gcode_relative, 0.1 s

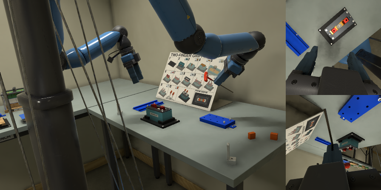R 550 -207 976, -3 66 -75, -83 -43 -35, 3. L 375 109 1005, 12 -27 -96, -86 -50 3, 73. Base. Camera -410 -699 1238, 68 68 -27, 68 -72 -10

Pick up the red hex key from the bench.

T1 G91 G1 X-6.1 Y2.5 Z-1.2 A2.5 B1.1 C-2.1 S0.0
T2 G91 G1 X0.8 Y-5.4 Z1.0 A0.5 B0.7 C1.1 S78.4
